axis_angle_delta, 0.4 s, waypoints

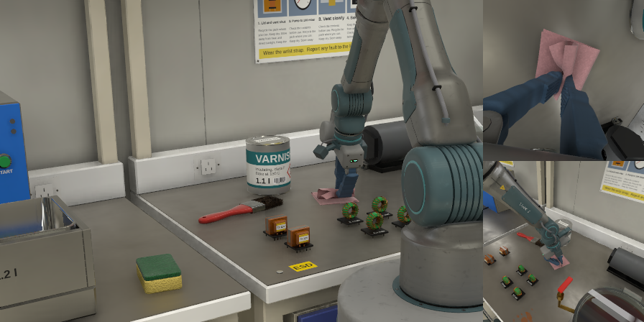R 550 252 14, 27 12 -96, 86 41 30, 4. Camera -1033 0 490, 93 29 -24, 29 -95 -4

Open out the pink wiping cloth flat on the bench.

position: 0.8 0.3 1.7; rotation: -0.39 0.92 0.00 5.3; gripper: 0.0
